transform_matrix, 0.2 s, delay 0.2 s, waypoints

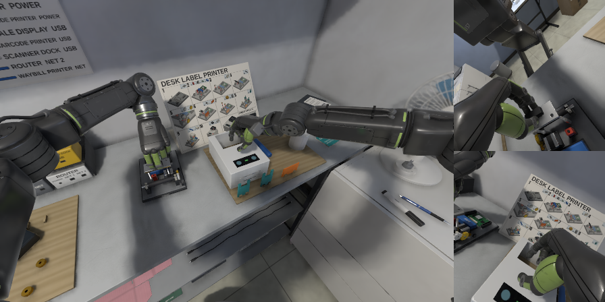R 574 -31 971, 7 34 -94, 80 54 26, 18, tips 15 24 124, 15 70 125, 6 44 74, -10 40 66, -21 39 60. L 497 217 957, 0 0 -100, 93 36 0, 9, tips 15 -34 124, 24 -58 125, 6 -58 125, -10 -43 56, -22 -42 51. Base. Head 0 44. Camera 107 -1 1381, 72 0 -69, 0 -100 0
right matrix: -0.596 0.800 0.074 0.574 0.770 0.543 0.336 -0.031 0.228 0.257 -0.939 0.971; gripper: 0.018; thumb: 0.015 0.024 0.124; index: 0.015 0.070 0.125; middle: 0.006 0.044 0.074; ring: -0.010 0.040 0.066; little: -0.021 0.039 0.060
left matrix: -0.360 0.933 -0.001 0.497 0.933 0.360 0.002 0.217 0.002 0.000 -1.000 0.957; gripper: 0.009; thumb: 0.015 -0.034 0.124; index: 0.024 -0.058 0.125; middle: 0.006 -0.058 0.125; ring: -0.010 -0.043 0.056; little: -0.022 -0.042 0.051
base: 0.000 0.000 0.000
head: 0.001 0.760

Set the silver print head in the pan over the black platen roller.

right matrix: -0.590 0.804 0.077 0.574 0.775 0.537 0.333 -0.030 0.227 0.256 -0.940 0.972; gripper: 0.017; middle: 0.006 0.043 0.073; ring: -0.010 0.040 0.065
left matrix: -0.360 0.933 0.002 0.497 0.933 0.360 -0.005 0.219 -0.006 0.000 -1.000 0.954; gripper: 0.000; thumb: 0.018 -0.055 0.116; index: 0.021 -0.046 0.120; middle: 0.006 -0.048 0.120
head: 0.003 0.759
